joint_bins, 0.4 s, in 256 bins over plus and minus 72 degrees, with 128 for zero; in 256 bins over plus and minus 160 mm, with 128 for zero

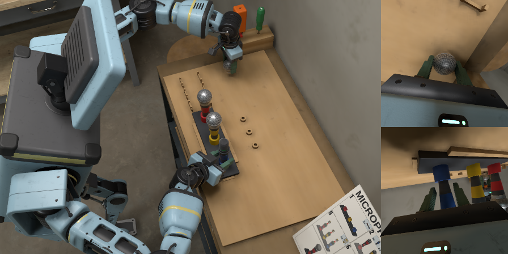R joints 113 43 -108 122 11 -39 81, 540 -53 77, 67 58 -46, -65 76 -1, 42. L joints 117 42 -96 64 -88 85 -139, 627 361 56, 0 1 -100, -32 95 0, 50. Torso joints 407. Base. Camera 430 -739 1291, 1 56 -83, 99 -11 -6

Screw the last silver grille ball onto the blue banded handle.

128 128 128 128 128 128 128 98 134 128 130 128 130 136 128 93 128 128 128 128
